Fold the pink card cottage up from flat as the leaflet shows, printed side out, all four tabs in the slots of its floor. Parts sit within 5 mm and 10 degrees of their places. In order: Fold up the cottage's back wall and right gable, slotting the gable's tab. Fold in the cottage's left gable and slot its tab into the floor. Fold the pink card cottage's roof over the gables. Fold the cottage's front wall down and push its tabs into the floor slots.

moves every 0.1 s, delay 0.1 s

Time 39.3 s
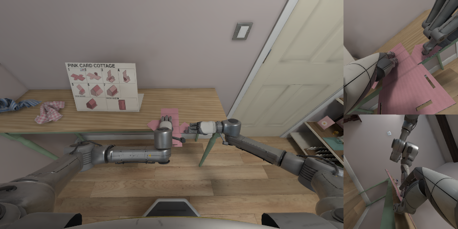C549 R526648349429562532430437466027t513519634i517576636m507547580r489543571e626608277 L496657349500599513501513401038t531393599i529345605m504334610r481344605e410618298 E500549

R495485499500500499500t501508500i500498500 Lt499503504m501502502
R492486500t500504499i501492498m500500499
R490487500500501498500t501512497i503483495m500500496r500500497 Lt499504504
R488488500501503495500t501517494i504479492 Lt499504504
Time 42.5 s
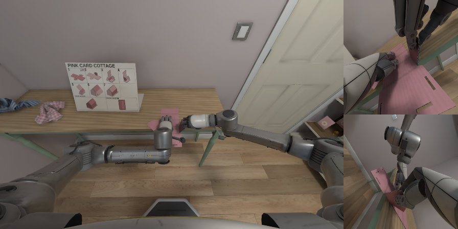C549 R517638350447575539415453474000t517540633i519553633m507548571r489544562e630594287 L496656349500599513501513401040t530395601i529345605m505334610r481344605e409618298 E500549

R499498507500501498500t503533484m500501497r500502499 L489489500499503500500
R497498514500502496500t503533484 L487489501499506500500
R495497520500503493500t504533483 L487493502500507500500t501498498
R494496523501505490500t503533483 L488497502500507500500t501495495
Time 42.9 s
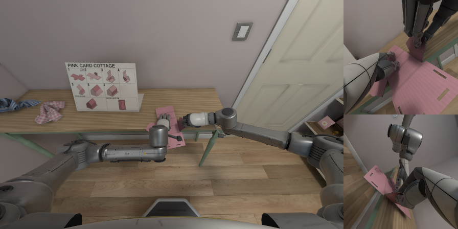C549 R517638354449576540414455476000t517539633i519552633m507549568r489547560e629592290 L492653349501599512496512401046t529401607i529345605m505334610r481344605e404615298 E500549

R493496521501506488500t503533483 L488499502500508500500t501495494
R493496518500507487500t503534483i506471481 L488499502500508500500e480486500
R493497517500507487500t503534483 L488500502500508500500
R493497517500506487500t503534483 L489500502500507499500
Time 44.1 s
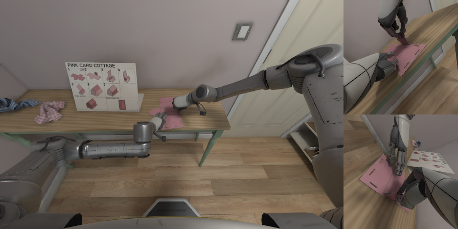C549 R512637383499588547400500498000t517539633i519551633m507549567r489547560e600543328 L484652351503599512475512404040t530396601i529345605m505334610r481344605e390606296 E500549

Rt504534483
R499500500t504534483 L500499500
Rt504534483
Rt504534483
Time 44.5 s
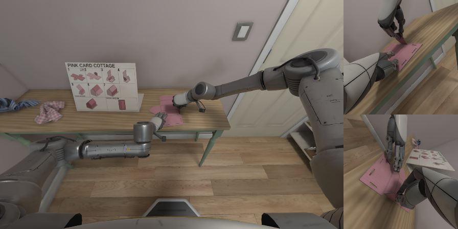C549 R512637387499588547400500498000t517539633i519551633m507549567r489547560e599545328 L484652351503599512475512404040t530396601i529345605m505334610r481344605e390606296 E500549

Rt504534483 L500499499
Rt504534483
Rt504534483
Rt504534483 L501500499
Rt504534483
Rt504534483i506472481
Rt504534483
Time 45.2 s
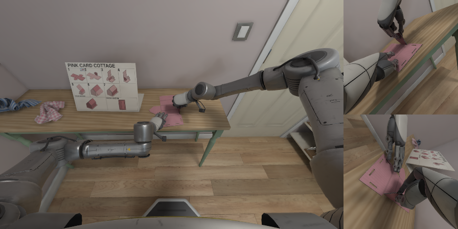C549 R512637387499588547400500498000t517539633i519551633m507549567r489547560e599545328 L484652351503599512475512404040t530396601i529345605m505334610r481344605e390606296 E500549

Rt504534483
Rt504534483i506472482 L511503495500495500500
Rt504534483 L526508489500487500500
Rt504534483 L525511490500488500500e535523503
Rt504534483 L513510496
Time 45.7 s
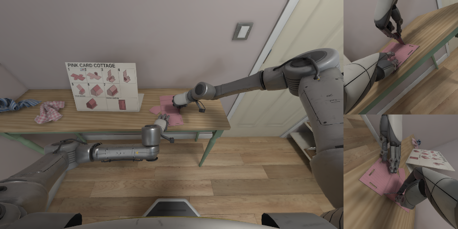C549 R512637387499588547400500498000t517539633i519551633m507549567r489547560e599545328 L491655349502599512487512402040t530396601i529345605m505334610r481344605e398612297 E500549

Rt504534483 L504508500
Rt504534483 L500508499t500501502
R500499497501499500500t504534483 L500507499t500502503m500501501
R500498494502497500500t504534483 L500505499
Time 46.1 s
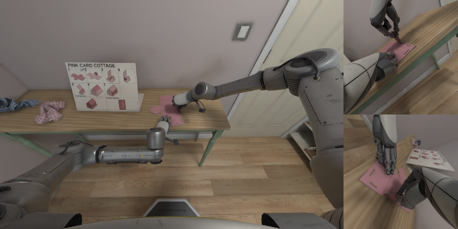C549 R512637387499588547400500498000t517539633i519551633m507549567r489547560e599545328 L493658349502599514489514402037t531392597i529345605m505333608r481344605e402615297 E500549

R501498490506496500500t504534483 Lt499505506m500502503
R502499487510495501500t504534483 Lt498505507
R502500487512494501500t504534483 Lm500503504
R501500488513495501500t504534483 Lt498507509m499503503
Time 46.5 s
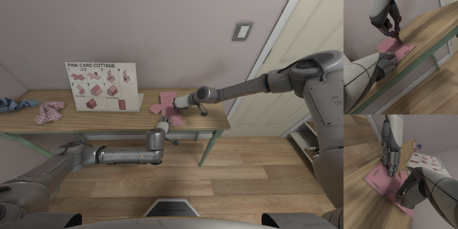C549 R513636383495582557400500491000t517539633i519551633m507549567r489547560e602545326 L493658349502599515489515402037t532391596i529345605m505333608r481344605e402615296 E500549

R501501490514496502500t504534483 Lt498506507m499503504
R501502491514497502500t504534483 Lt498506507
R501502489513498501500t504534483e505506497 Lm498503503
R501503487512498501500t504534483e500504500 Lt498507508m498506506
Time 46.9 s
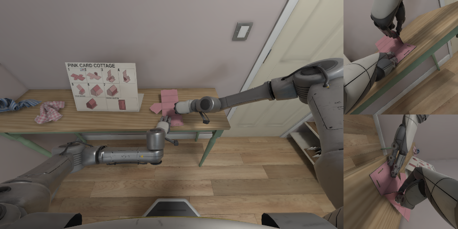C549 R513636380490569572401500486000t517539633i519552633m507549567r489547560e607549324 L493658349503599515489515402037t531392596i529345605m506333609r481344605e402615296 E500549

R501505487508499501500t504534483 Lt498509511m498505504
R501507486t504534483 Lt497510511m498504504
R502509486t504534483
R502511487498500500500t504533483 Lt498509510m499504504
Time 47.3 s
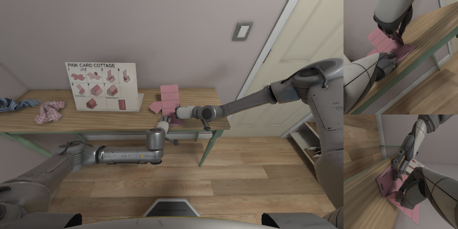C549 R513637376488561579401500485000t517539633i519552633m507549567r489547560e607549324 L493657349503599515489515402037t531392597i529345605m505335610r481344605e402615297 E500549

R501513489t504533483 Lt497513514m499503504
R501513491498500499500t503531484i506471481 Lm499503504
R501511493498500499500t503531485i507469480 Lt497512512
R501509496498500500500t503529486 Lt497512513m500502502
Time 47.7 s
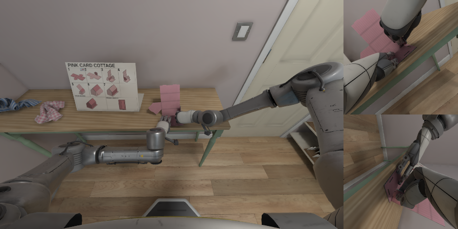C549 R514642371489563577401500485000t518544631i519550633m507549567r489547560e608552324 L493657350503599515489515402038t531394599i529345605m504335611r481344605e402615297 E500549

R500506498t503529486 Lt497510511
Rt503530485i507469480 Lt497512513m501502502
R500503501499500499500t503530485 Lt497511512
Rt503530484i507468479 Lt497512513
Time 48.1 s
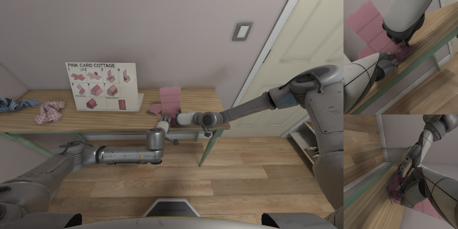C549 R514643370488563577401500485000t518543632i519551633m507549567r489547560e608553324 L493657350503599515489515402038t531394599i529345605m504335611r481344605e402615297 E500549

Rt503531484 Lt497513514m501501502
R500503501t503531484 Lm501501501
R500505501t503531485 Lt496515516
R501506500t503531484i508466477 Lt496516516
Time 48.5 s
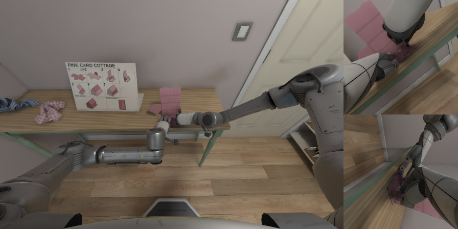C549 R514644370489563576401500485000t517543632i519552634m507549567r489547560e608553324 L493657350503599515489516402039t531395599i529345605m504335611r481344605e402615297 E500549

R501505501t503531484
Rt503532484 Lt496516516m501500500
R500504502t503532484 Lt497511513
R501504502t503532484 Lt497510512m502499500
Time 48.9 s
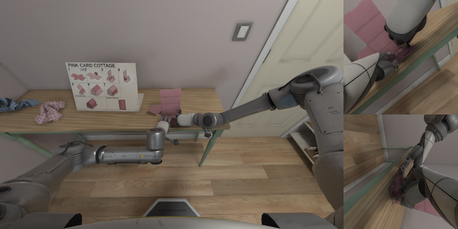C549 R514644370489563577401500485000t517541633i519552634m507549567r489547560e608554324 L493657350503599515489516402040t530396599i529345605m504336611r481344605e402615297 E500549

R502504502t503533483 Lt498509510m502499499
R503504502t503533484i508466478 Lt497512513
R503503502t503533483e500500500 Lt498507509m501504504
R504503502t503533483 Lt498506508m501499498
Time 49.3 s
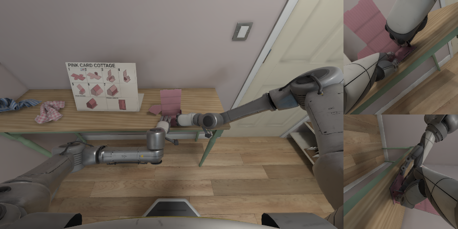C549 R515645370488563577401500485000t517541633i518553635m507549567r489547560e609555323 L493657350503599515489516402040t531396599i529345605m505335612r481344605e402615297 E500549

R504503503t503533483i508464476 Lt499504506
R503504502t503533484i508465477 Lt499504505m501499497
R501505502t503533484 Lt498506508m501499498
R500505501t502533484i508464476 Lt499505507m500500498
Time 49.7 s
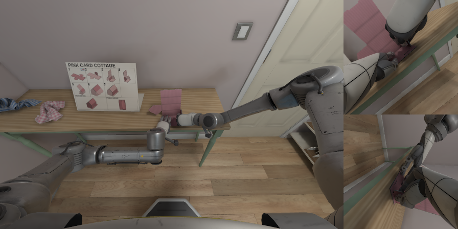C549 R515645370488563577401500485000t517541633i518553635m507549567r489547560e609554323 L493657350502599515489515402038t531394598i529345605m505334610r481344605e402615297 E500549

R499506501t502533484 Lt499504506m500504503
R499506501t502533484 Lt499503504m500500497
R499505501t503534483 Lt500501502m500499496
Rt503534483 Lm500500497
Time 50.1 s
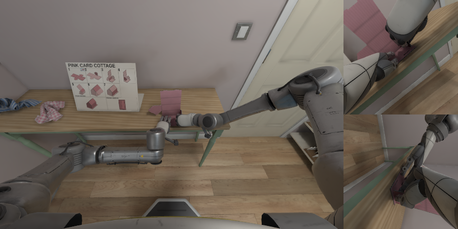C549 R515645370489563577401500485000t517540633i518552634m507549566r489547560e608555324 L492658350502599515489515402038t531393597i529345605m506334609r481344605e402615297 E500549

Rt503534483 Lt499502503m499501499
Rt503534483 Lm499500498
Rt502534483 Lt499504505m499500499
Rt502534483 Lt499504505i500499499m500501502r501500500
Rt502534483 L499496499m500500503
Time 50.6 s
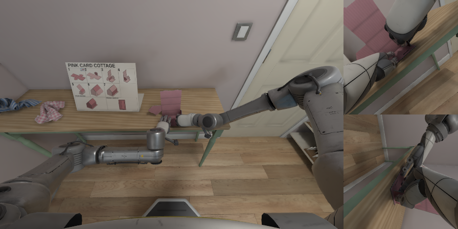C549 R515645370489563577401501485000t517540633i518552634m507549566r489547560e608554324 L492658349502599514489514402036t532391595i529345604m505334605r481343605e402615297 E500549

Rt502534483 L497487498i500501500m500501504
Rt502534483 L492479497498506501500
Rt502534483 L485474496499513500500t500501502i500501500m500501502e471473505
Rt502534483 L479475495500517500500
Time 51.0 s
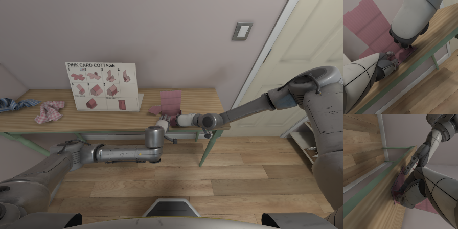C549 R515646370489563577401500485000t517540633i518552634m507549566r489547560e607554323 L491653348502599512485512402039t531395600i529345605m505334609r481343605e399613298 E500549

Rt502534484 L477478495500519500500r499500500
Rt502534484 L477480496499520500500
Rt502534483 L477481496499520499500
Rt502534483 L480483497499517499500
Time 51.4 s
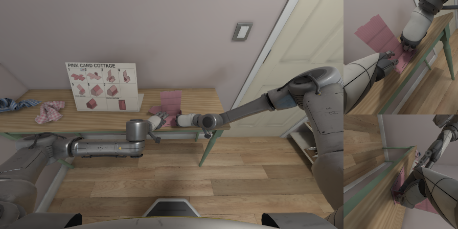C549 R515646370489563577401501485000t517540633i519552634m507549566r489547560e608555324 L482643346505599511458512410039t530395601i529345604m505334610r481343605e383598297 E500549

Rt502534483 L485487497500513500500
Rt502534483i508465476 L492492498500508500500
Rt502534483 L497497500
Rt502534483
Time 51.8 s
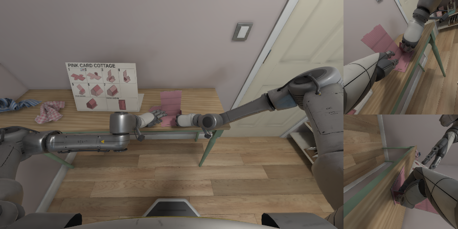C549 R515646370489563577401500485000t517540633i519552634m507549566r489547560e608555324 L476638345507599510441512420039t530395601i529345604m505334610r481343605e372586294 E500549

Rt502534483
Rt502534483
Rt502534483
Rt502534483
Rt502534483 L500501500
Rt502534483
